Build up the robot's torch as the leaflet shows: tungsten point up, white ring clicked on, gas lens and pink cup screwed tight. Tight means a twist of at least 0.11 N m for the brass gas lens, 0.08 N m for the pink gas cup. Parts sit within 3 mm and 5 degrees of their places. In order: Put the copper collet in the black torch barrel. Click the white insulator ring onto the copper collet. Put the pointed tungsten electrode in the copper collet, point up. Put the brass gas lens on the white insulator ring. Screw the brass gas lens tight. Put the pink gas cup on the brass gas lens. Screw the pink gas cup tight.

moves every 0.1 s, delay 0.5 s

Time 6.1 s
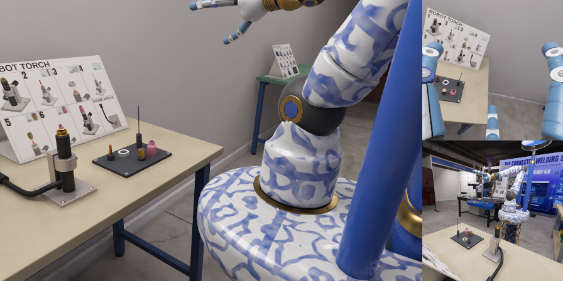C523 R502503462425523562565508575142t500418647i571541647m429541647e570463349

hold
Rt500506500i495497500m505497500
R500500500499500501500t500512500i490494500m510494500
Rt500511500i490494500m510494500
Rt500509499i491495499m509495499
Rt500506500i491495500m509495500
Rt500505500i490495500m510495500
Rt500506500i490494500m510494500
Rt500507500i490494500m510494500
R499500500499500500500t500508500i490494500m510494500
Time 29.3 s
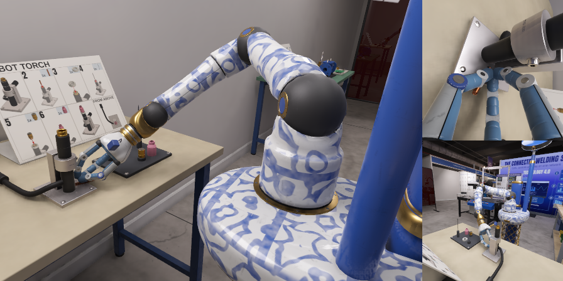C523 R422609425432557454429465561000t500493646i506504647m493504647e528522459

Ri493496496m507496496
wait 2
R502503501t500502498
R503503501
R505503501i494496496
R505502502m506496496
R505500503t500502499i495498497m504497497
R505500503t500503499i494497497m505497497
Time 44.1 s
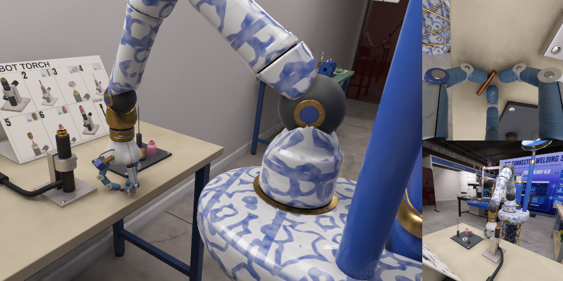C523 R450617425502600500436501577017t500484632i515509632m486508632e484484401

Rt500498500i496497500m505497500
R500501500i496497500m505497500
Ri496497500m504497500
Rt500502499i499499498m501499498
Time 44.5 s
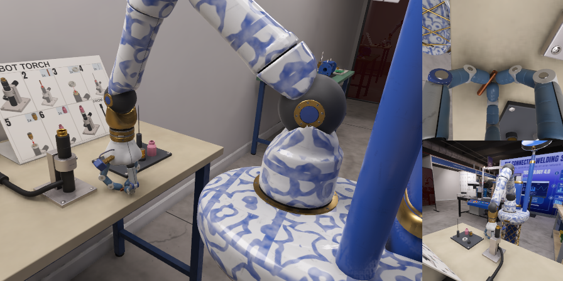C523 R450617425502600500436501577009t500487633i511507633m490506633e484484401

Rt500504498i496498496m504498496
Rt500505498i496497496m504497496
R500500500t500504498
hold
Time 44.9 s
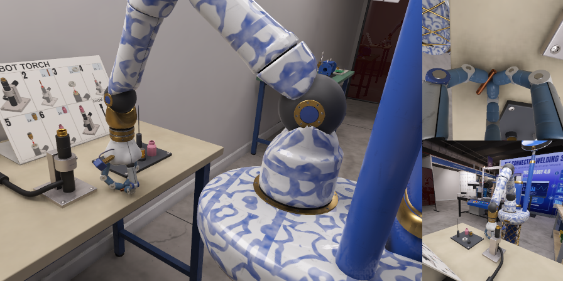C523 R450617426502600500436501577005t500484633i507504634m494504634e484484401

hold
hold
R500499500
R500496500
R500493500
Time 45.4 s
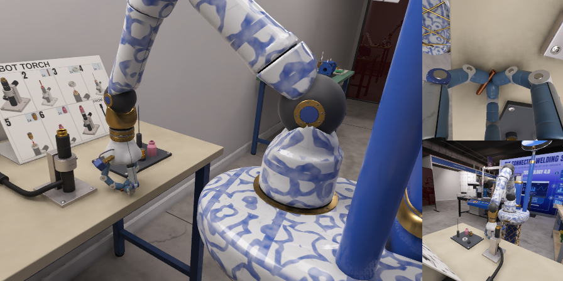C523 R450617425502600500436501577004t500485632i507504632m494504632e484484401

R500492500
R500491500
R500491500
R500490500
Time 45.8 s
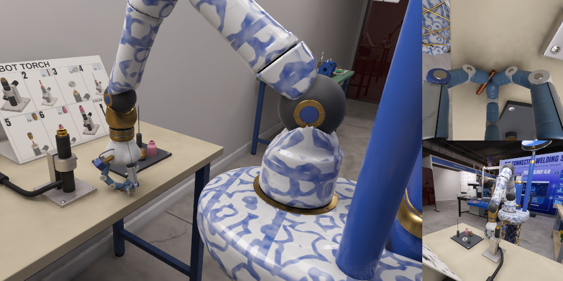C523 R450616425502600500436501577004t500485632i507504632m494504633e484483400

R500489500
R501488500
R500489500
R500494500
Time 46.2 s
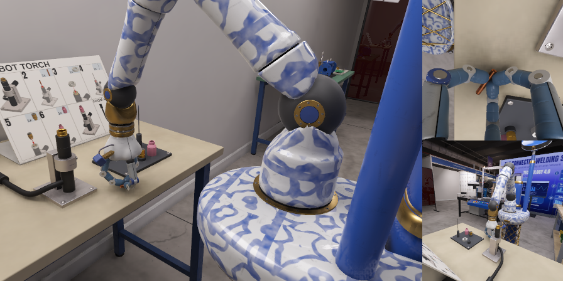C523 R450613425502600500436501577004t500485632i507504632m494504633e486481399

hold
hold
R500493500
R500484500
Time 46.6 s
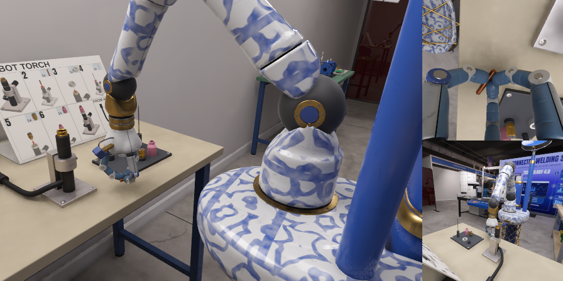C523 R450608425502600500436501577004t500485632i507504632m494504633e488478398

R501473499
R501465500
R500460500
R500457500
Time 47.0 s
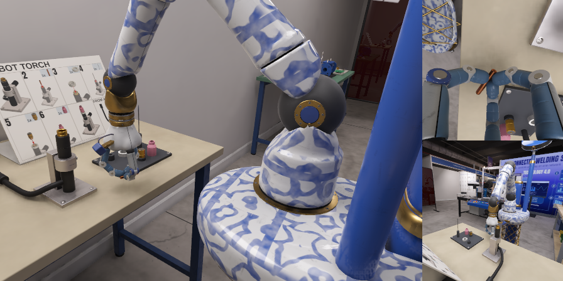C523 R450607425502600500436501577004t500485632i507504632m494504633e489477397

R500457500
R500457500500501500500
R500457499
R499457500
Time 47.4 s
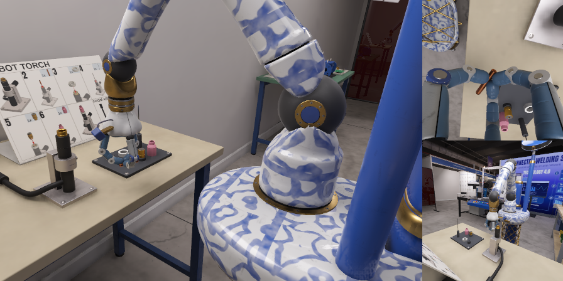C523 R450594425501600500436501577004t500485632i507504632m494504633e497470394

R497460500
R492465501
R483474502500504499500
R474484502500508499500
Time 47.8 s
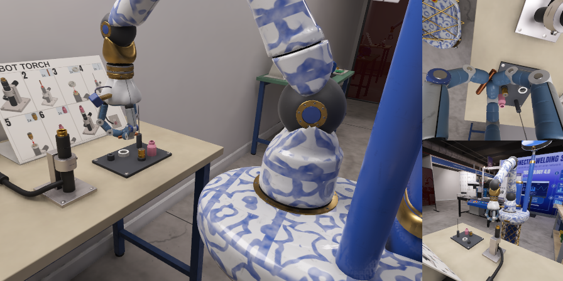C523 R450574425501600500437500577004t500485632i507504632m494504633e508463390

R467493502500510500500
R466499502499510501500
R473501501495506506500
R482502500492501511500
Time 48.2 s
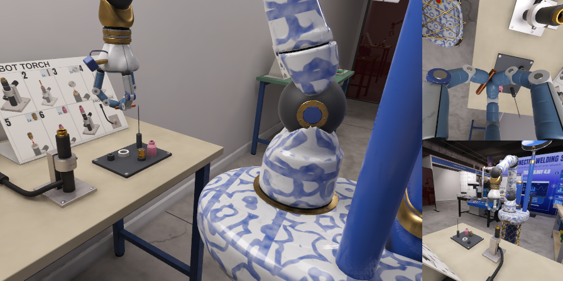C523 R448557425501600500437500578004t500485632i507504632m494504633e511461388

R491501500490498514500
R495501499489497514500
R497502499489498514500
R497502498489498515500
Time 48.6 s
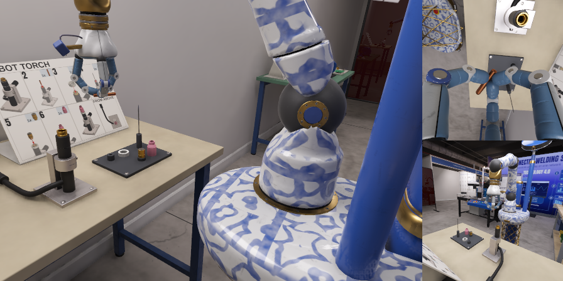C523 R434555426500600499449501586004t500485632i507504632m494504633e502466390

R497502498489497515500
R497502498489497514500
R497502499489498514500
R497503499489498514500
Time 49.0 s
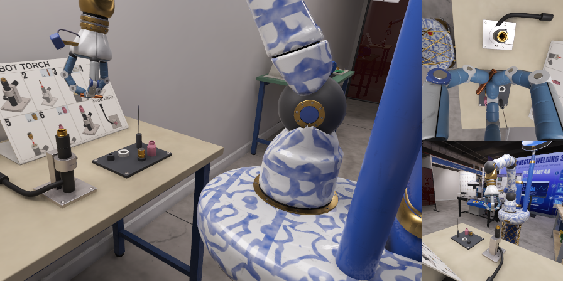C523 R429555426484598485447504585004t500485632i507504632m494504633e504465394

R497503498488497514500
R497503498488497514500
R497503498489498514500
R497503498489498514500
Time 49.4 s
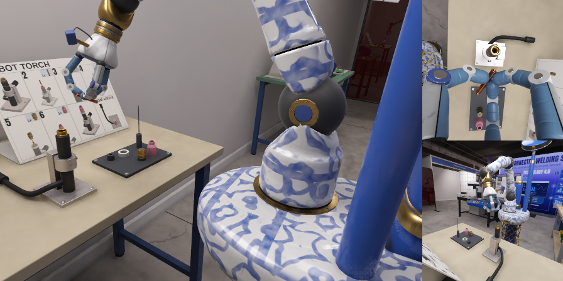C523 R426556424462587467443506582004t500485632i507504632m494504633e509465401

R497504498489498514500
R496504498489498514500
R496503498489497514500
R496503498489497514500
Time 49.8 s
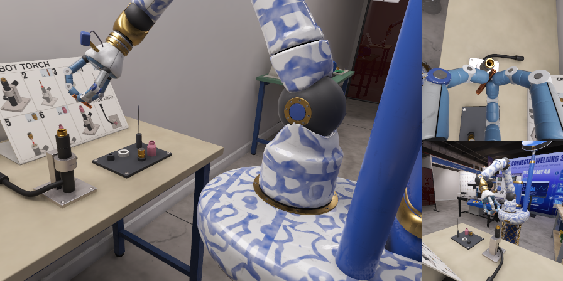C523 R424557423447570452438507579004t500485632i507504632m494504633e510468410

R496504498489498514500
R496504497488498514500
R495503497488497514500
R495504498489498514500
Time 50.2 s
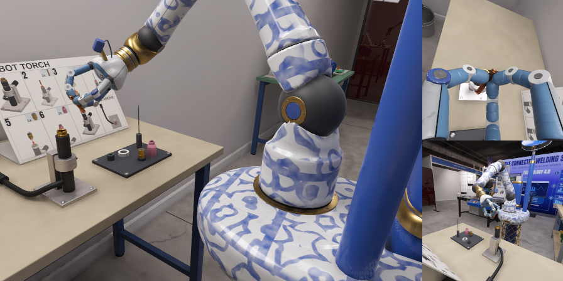C523 R422557421435548441435505576004t500485632i507504632m494504633e509474420

R495505496490498513500
R494507494492498510500
R493509493495499506500
R493509492
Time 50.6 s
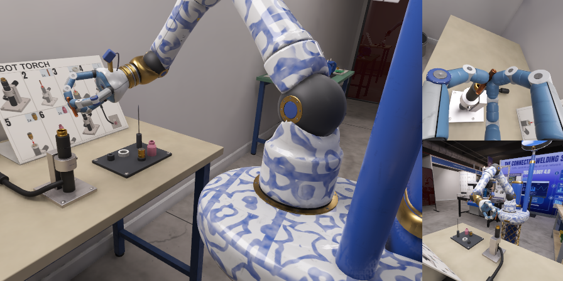C523 R420558420430523432431503572004t500485632i507504632m494503633e506484431

R496506495
hold
R500500500
hold
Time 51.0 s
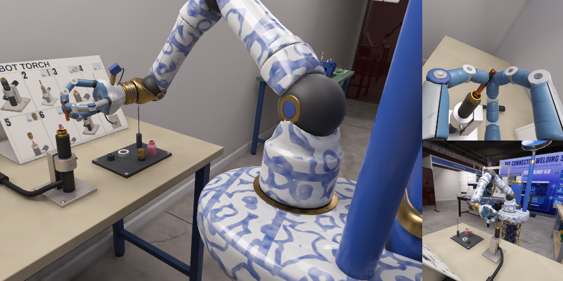C523 R417560418430503429429501570004t500485632i507504632m494504633e504493437

hold
R499501502
R498502503
R498504502
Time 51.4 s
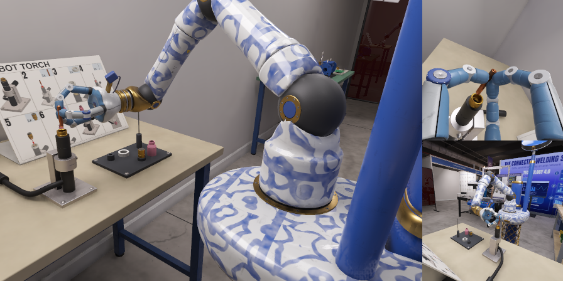C523 R415562416430500429429500570004t500485632i507504632m494504633e502497438

R500505500
R500505500
R500505500
R500505500
R500505500
R500503500
